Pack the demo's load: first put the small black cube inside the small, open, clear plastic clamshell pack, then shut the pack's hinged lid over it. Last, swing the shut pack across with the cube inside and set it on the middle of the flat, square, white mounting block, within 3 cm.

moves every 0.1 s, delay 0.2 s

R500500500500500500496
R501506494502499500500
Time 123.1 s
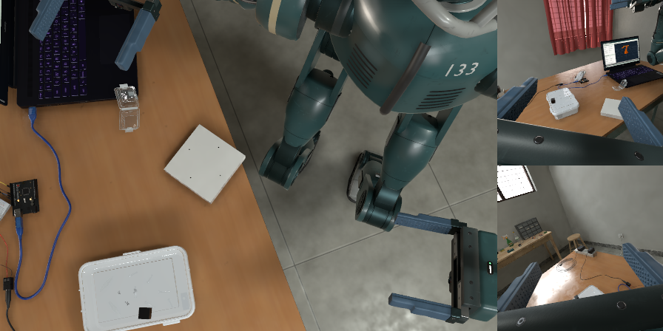C575 R448636323462507408408509538110e449701394 L551670265402507521522532592110e640727280

R501516485505498499490
R502527475507497499500
R503534468509496499494
R504538465511495499500
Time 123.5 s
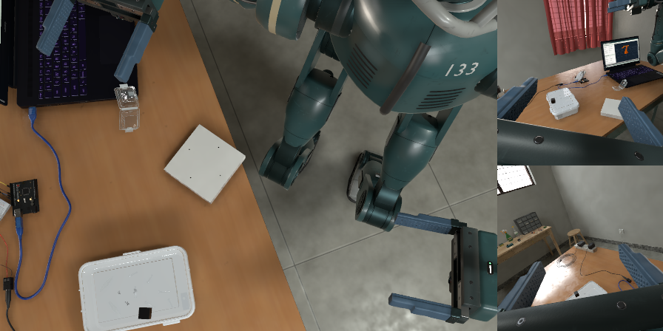C575 R448643317465513407407507536099e450703395 L551670265402507521522532592110e640727280

R503539464511495499494
R503540463511495498500
R504540463512494498493
R504539464511494499500
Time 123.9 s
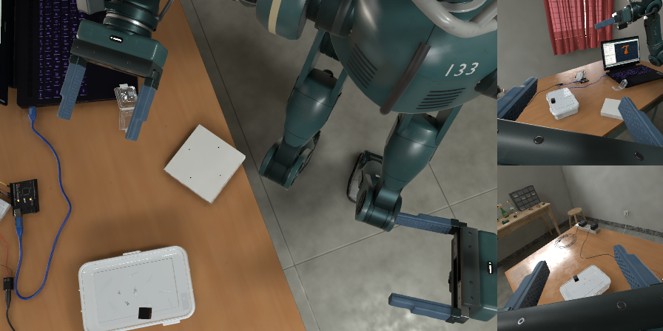C575 R450660300472530409405503530087e449701397 L551670265402507521522532592110e640727280

R504538465511495498500
R503535468510496498494e487463496
R500531473508497499500e492487483
R500527476508497499493e496515470
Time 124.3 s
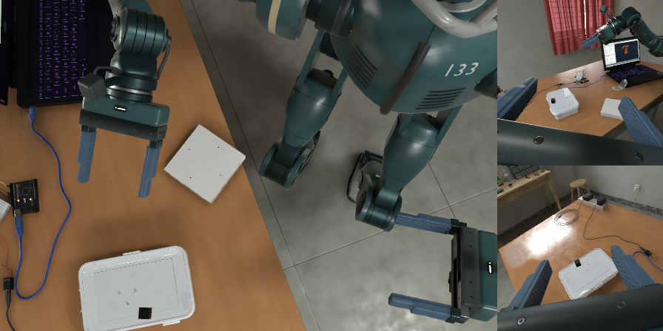C575 R452677285480545413403501523074e444686397 L551670265402507521522532592110e640727280

R501529473509496499500
R502535467510495499494
R503538464510495499500
R503539464511495499494
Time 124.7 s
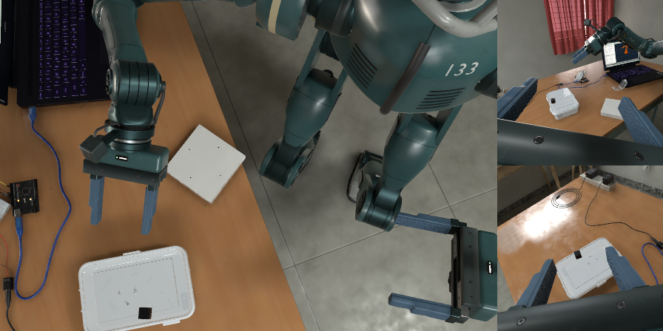C575 R452691272486557419401499517061e443695381 L551670265402507521522532592110e640727280

R502538465511496499500
R502538465511496498494
R502538465511495498500
R502537466511495499497
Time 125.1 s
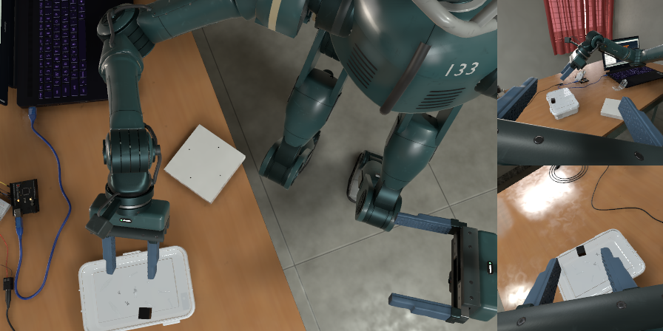C575 R454709256493571430400499509049e447702362 L551670265402507521522532592110e640727280

R502531471509497499500
R501523479506498499500
R500514488503499500500
R499505496501500500500
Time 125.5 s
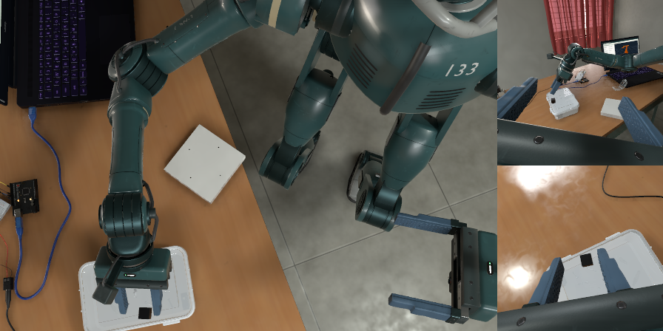C575 R456723243498580440400500502046e453704347 L551670265402507521522532592110e640727280

hold
hold
R500500500
hold
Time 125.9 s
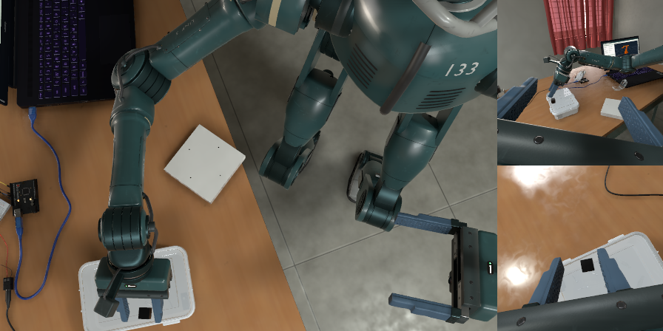C575 R456724242499581441400500502046e453704346 L551670265402507521522532592110e640727280

R499503500500500500492
R498512499
R496521499500500500488
R497523498
R499519498
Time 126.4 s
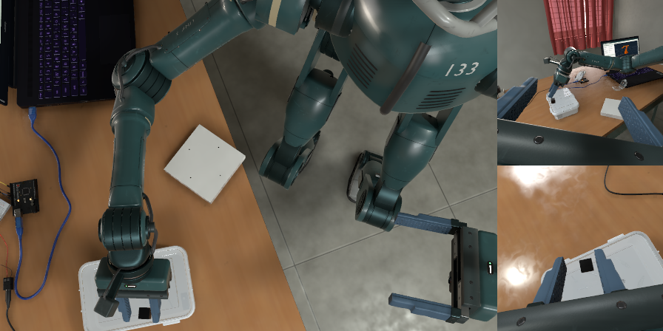C575 R455727242499581441400500502034e454706347 L551670265402507521522532592110e640727280

R500510499
hold
hold
R500500500500500500483
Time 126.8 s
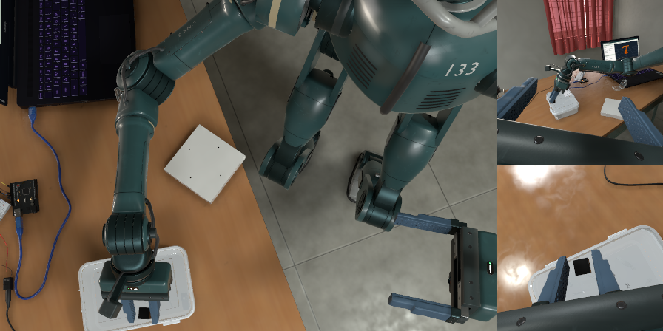C575 R454734241498581441400500502032e455707347 L551670265402507521522532592110e640727280

hold
hold
hold
hold
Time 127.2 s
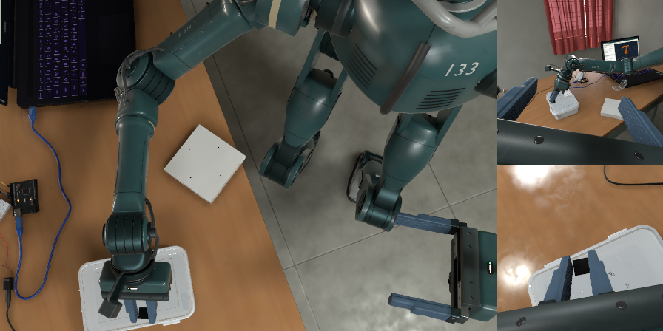C575 R454734241498581441400500502019e455707347 L551670265402507521522532592110e640727280

hold
R500500500500500500495
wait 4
R500487503500501500500
R499476507500503500500
R496478520501509499500
R493487533501515499500
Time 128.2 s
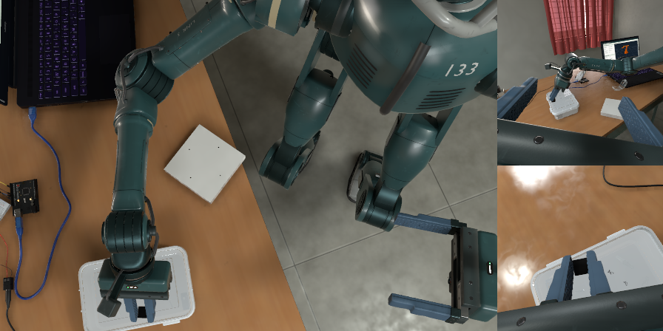C575 R454729243497581441400500504019e453706348 L551670265402507521522532592110e640727280

R491495539501517499500
R491500540501518499500
R492501541501518499500
R492501541501518500500
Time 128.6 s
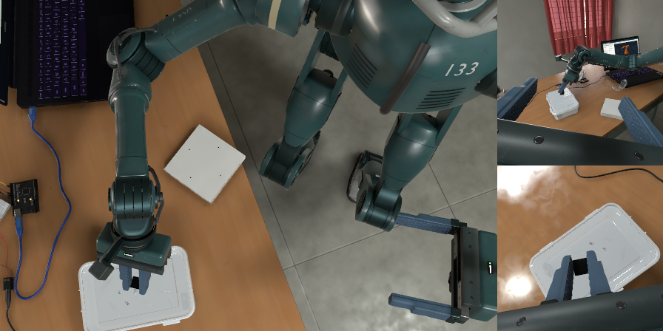C575 R450725259484581444404501529019e449705360 L551670265402507521522532592110e640727280

R492501541501519500500e496498528
R492501541501519499500e497497528
R491501542502518499500
R491501542502518499500
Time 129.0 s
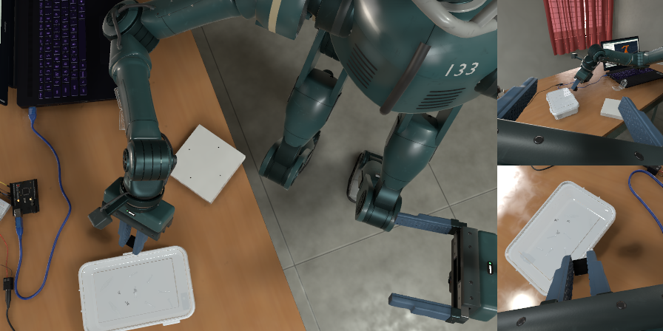C575 R447725277470582451416501555019e447704374 L551670265402507521522532592110e640727280

R492502541501518499500
R492502542501519499500
R492501543501519499500
R493501543502518499500
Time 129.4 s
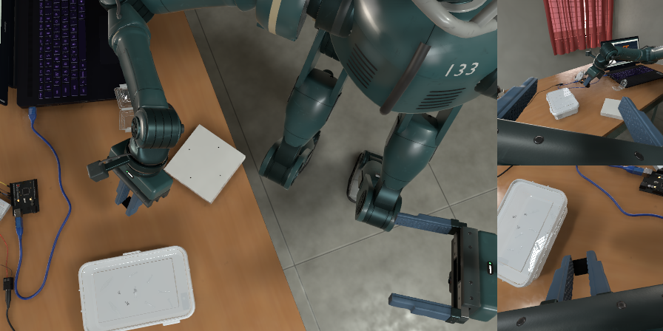C575 R443726296458583463435502576019e445698387 L551670265402507521522532592110e640727280

R493502543502518499500
R493502541501518499500
R494501536501516499500
R496500530501513499500e499427507
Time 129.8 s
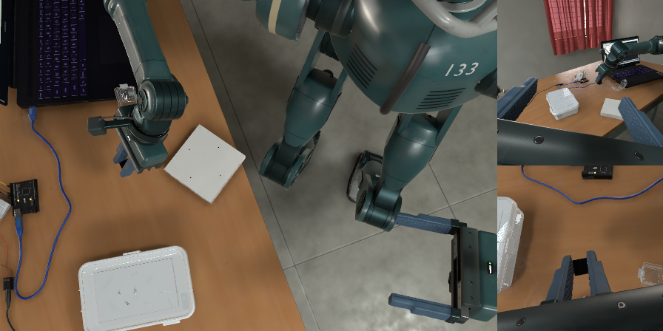C575 R440726315451584476458501591019e444683399 L551670265402507521522532592110e640727280

R496501530501513499500
R495504536501514499500
R494506541501515499500
R495509535501511499500
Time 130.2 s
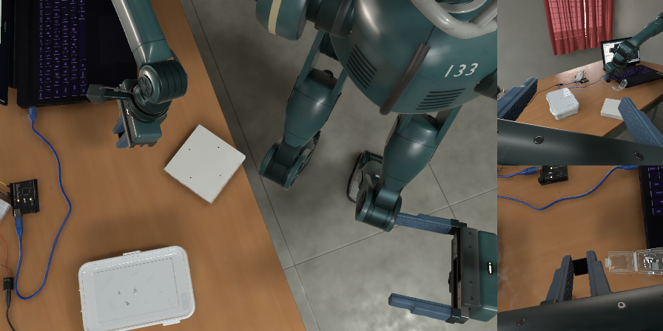C575 R437727329447584488478501598019e446651402 L551670265402507521522532592110e640727280

R496511524501505499500
R498508512
hold
hold
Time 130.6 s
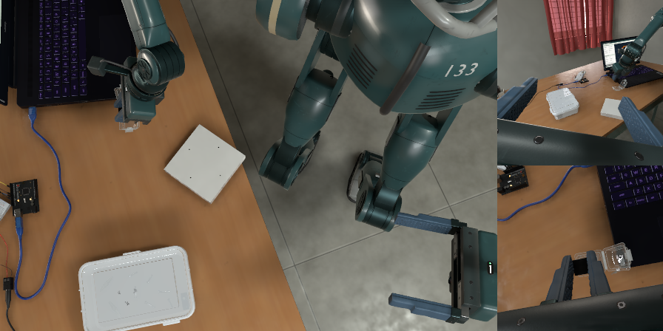C575 R436731340447585494488500599019e450641404 L551670265402507521522532592110e640727280

hold
R498512500
R496524501
R497528501
R499526500
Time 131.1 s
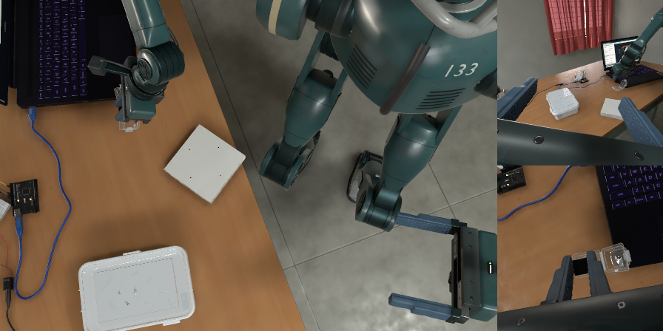C575 R435735340447585494488500599019e448646403 L551670265402507521522532592110e640727280

R500520500
R500513500500500500514
R500506500499500500505
hold
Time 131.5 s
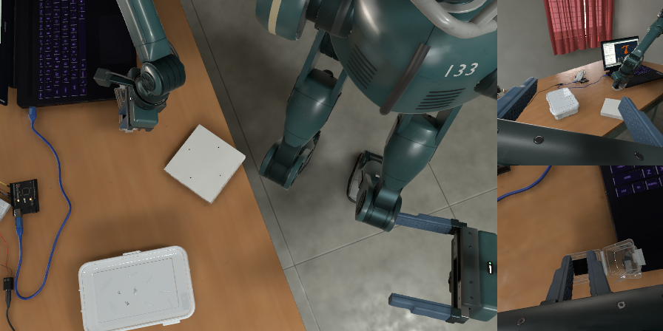C575 R435745341447585494488500599019e445655403 L551670265402507521522532592110e640727280

hold
hold
hold
R500491498501500500505
R501482496503500499518
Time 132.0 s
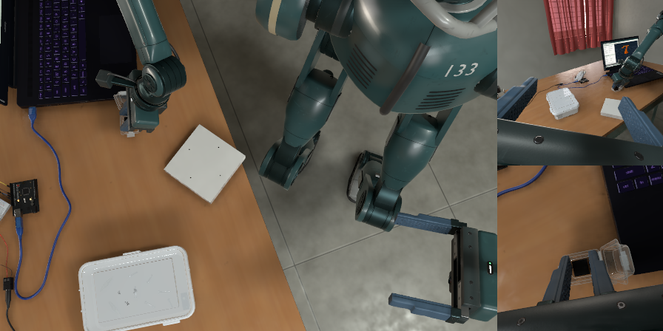C575 R435746341447585493488500599024e445655403 L551670265402507521522532592110e640727280

R502479493504500498500
R503480492505500497518
R502481494506500497500
R501482497507500498519e498505497
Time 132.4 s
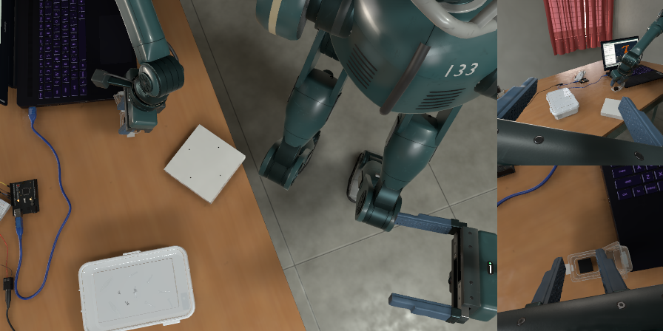C575 R435738338449586497488496599046e446654403 L551670265402507521522532592110e640727280

R500486501506500499500e499502498
R500490506506500499519e500498500
R499495509505500500500e501494500
R498500512505501500518e502492499
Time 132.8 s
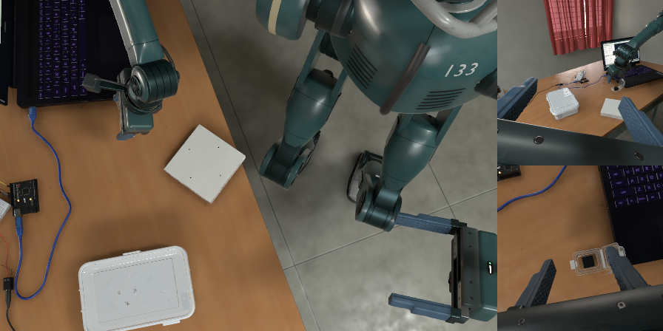C575 R436731338452588506488487598074e445655402 L551670265402507521522532592110e640727280

R498506512505501499500
R498510509504500499513
R499515506503500499500
R500517503502500499500
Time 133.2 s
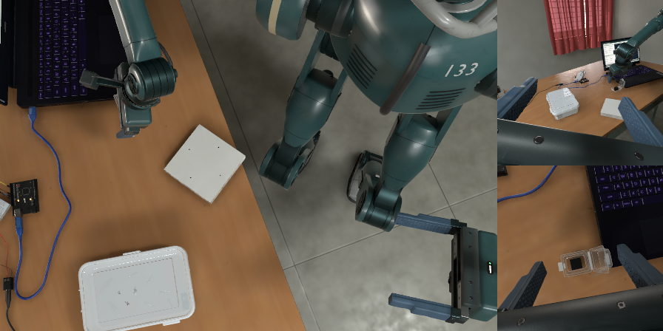C575 R435732342453587513488480597101e446653402 L551670265402507521522532592110e640727280

R500511501
R500504500
hold
hold
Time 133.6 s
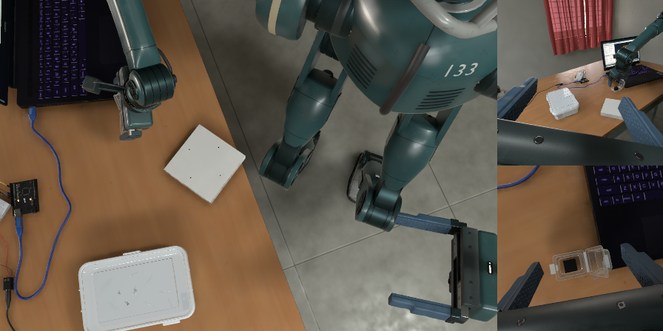C575 R435738344454588515488477597105e445657402 L551670265402507521522532592110e640727280

R500507500
R501513501
R500516501
R500515500501500500493
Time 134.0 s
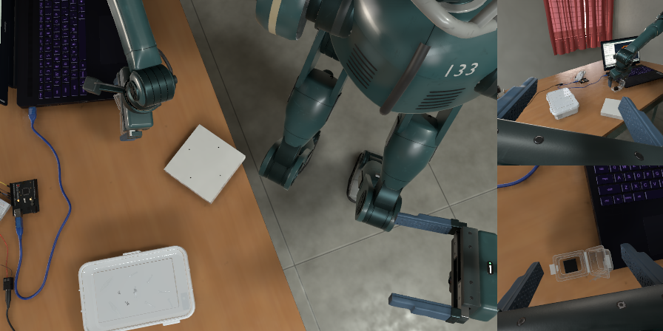C575 R435740344454588515488478597105e444660402 L551670265402507521522532592110e640727280

R500508498504500501500
R499501496507500502487
R499497496511500502500
R500496496514501502490
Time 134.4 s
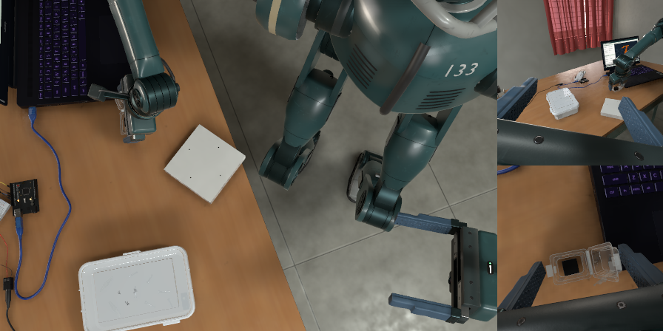C575 R435744343453586519488473596094e444674402 L551670265402507521522532592110e640727280

R500497495512501501500e504542482
R501499494509500501500e498514480
R501499494507499501488e493495479
R501499493504500501500e493491482
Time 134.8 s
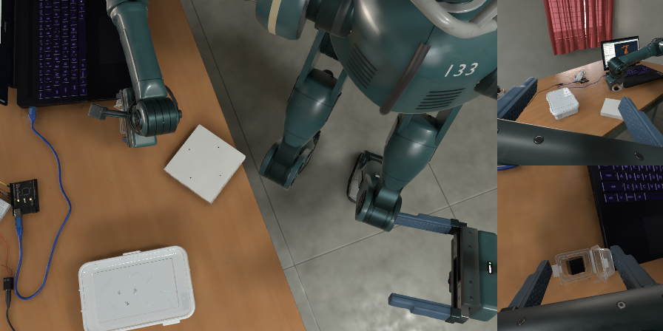C575 R435743341453581534489456589080e445691395 L551670265402507521522532592110e640727280

R500498492500501500484e495491488
R502500489494500499500
R502502489488500499487
R501504491484500498500
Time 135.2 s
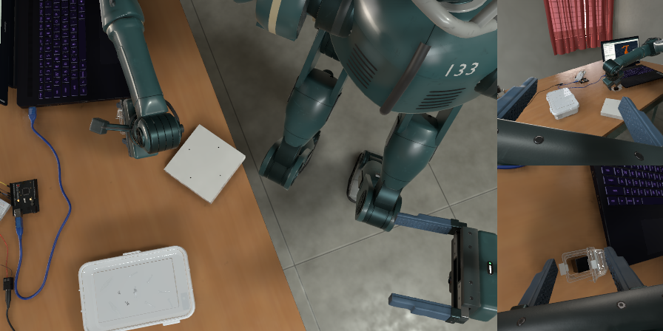C575 R436743338452579537490453588055e443688390 L551670265402507521522532592110e640727280

R501504493483500498500
R501502496487500498500
R501501498491500498500
R501501499495500499500
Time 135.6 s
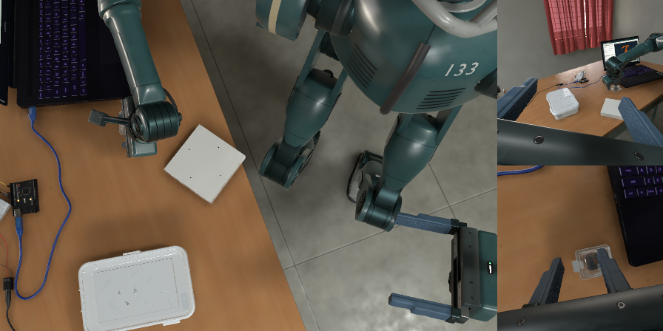C575 R436744334453587518489474596046e443680396 L551670265402507521522532592110e640727280

R500502500498500500503
R500502500
R500501500500500499495
hold
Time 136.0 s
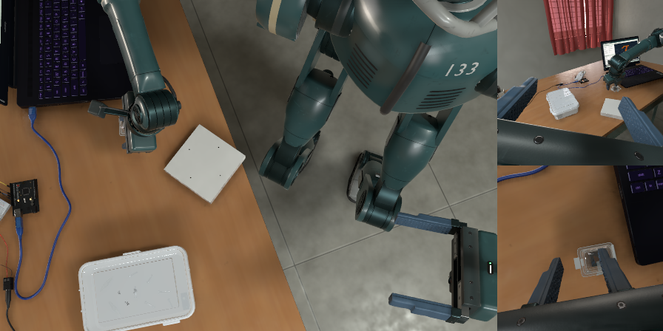C575 R436744334454588512489481598049e443678398 L551670265402507521522532592110e640727280

R500502501500500500500
hold
R500502500
hold
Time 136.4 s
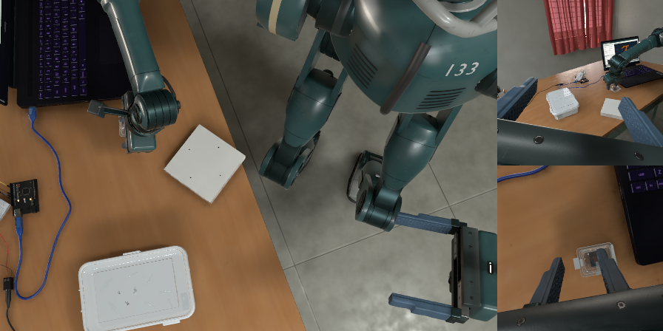C575 R436744334454588512489481598045e443678398 L551670265402507521522532592110e640727280

R500501500
R500495503497500501500
R500490506494500502516
R499491508491500504500
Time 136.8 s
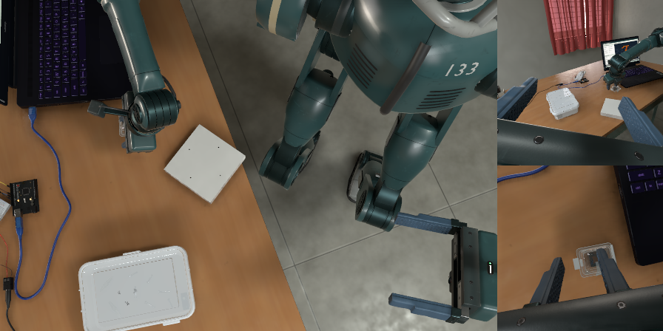C575 R436743334454588510489482598044e443676399 L551670265402507521522532592110e640727280

R499496509490500504532
R500498509490500503500
R500498507492500503500
R500499504496500502500
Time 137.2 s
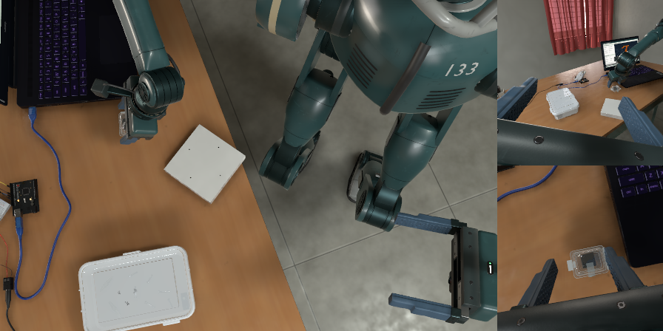C575 R436740338449586498489496599073e445662405 L551670265402507521522532592110e640727280

hold
hold
R500502500500500500497
R500509500500500500507
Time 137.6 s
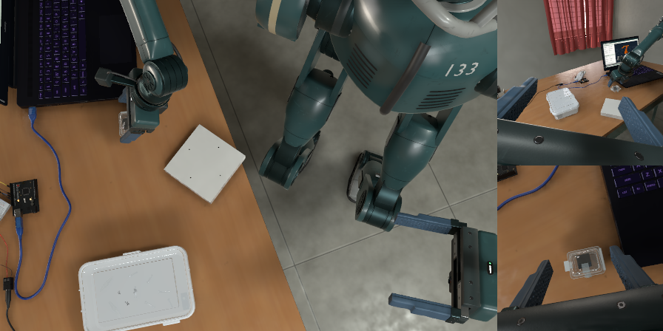C575 R436740339447585495489500599078e446659406 L551670265402507521522532592110e640727280

R500516501500500500506
R499518501
R499515500
R500509500
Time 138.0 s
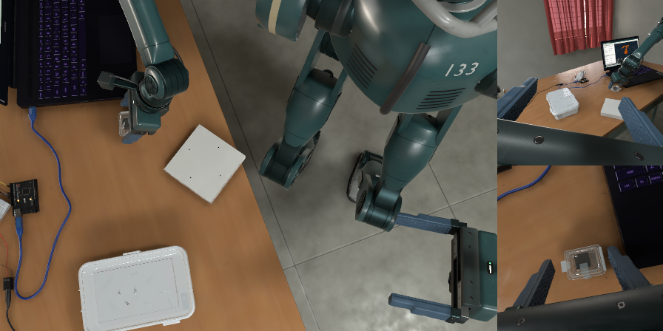C575 R436746339447585495489500599072e445663405 L551670265402507521522532592110e640727280

hold
hold
R500500500500500500484
hold
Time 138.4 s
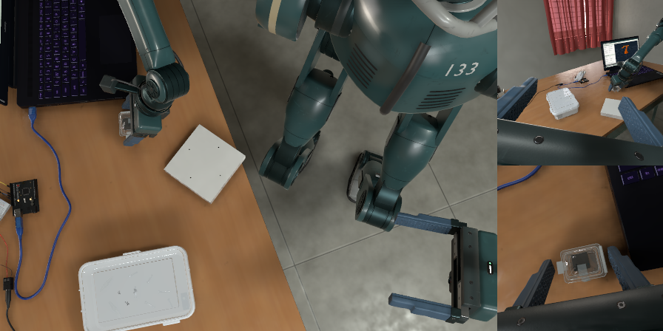C575 R436748339447585494489500599072e445664405 L551670265402507521522532592110e640727280

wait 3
R500500500500500500496
hold
hold
R500487499
R502475498
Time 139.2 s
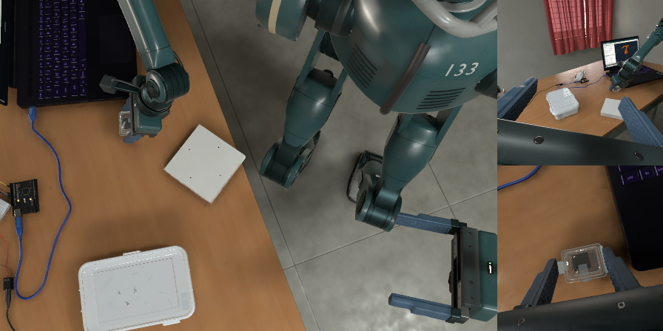C575 R436748339447585495489500599059e445664405 L551670265402507521522532592110e640727280

R513473494500501500500
R525476487500503500500
R536487481500504500500
R541496478500504500500
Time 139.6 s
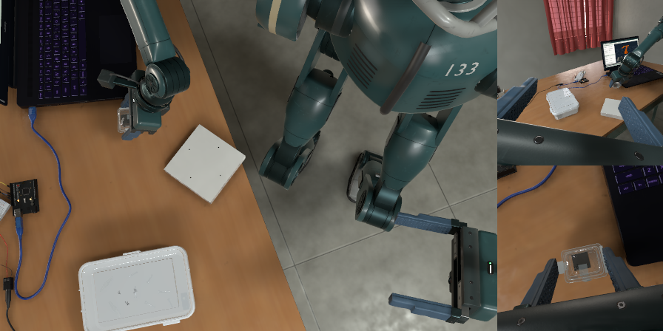C575 R440738337447585495491500600059e445664404 L551670265402507521522532592110e640727280

R534499481500504501500
R525499486500503501500
R521500489500502500500e502529474
R521501489500502499500e498513470
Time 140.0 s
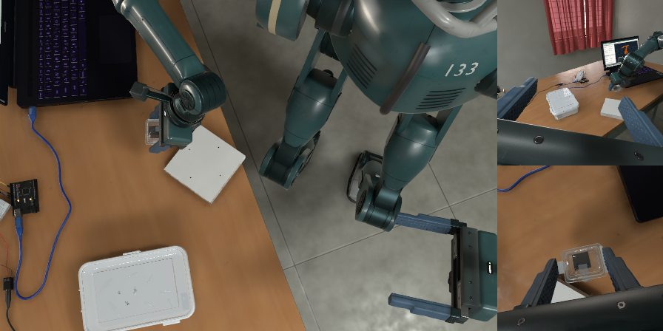C575 R456736329447585498496500600059e443689391 L551670265402507521522532592110e640727280

R521501489500502499500e494497466
R520501490500503500500e493486462
R520501490e495484461
R519501490500502499500e497484464
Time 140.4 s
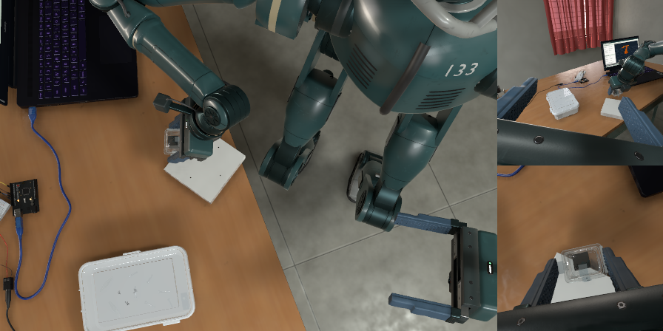C575 R465736324447585499499500600059e441690376 L551670265402507521522532592110e640727280

R519501491501502499500e500488465
R517506492501502500500e503495468
R513512493500502500500e504503478
R507510496e503504490
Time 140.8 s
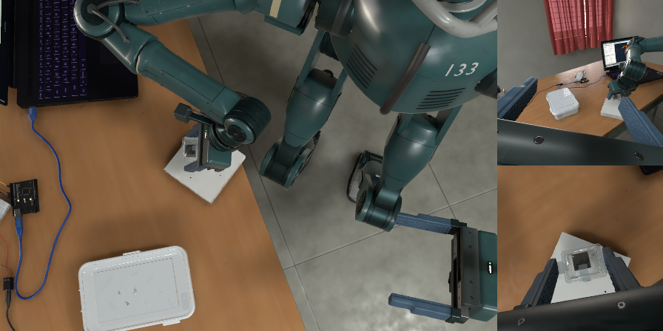C575 R473737319446584501503500600059e442685360 L551670265402507521522532592110e640727280

R503504499
hold
hold
R500504499
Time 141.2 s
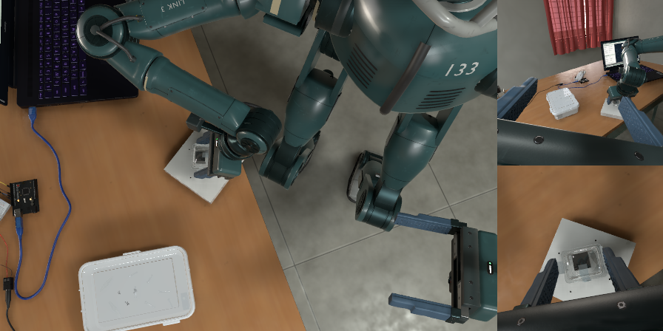C575 R476740318447584502504500600059e442686357 L551670265402507521522532592110e640727280

R501507498
R501508498
R501507499
R501504499
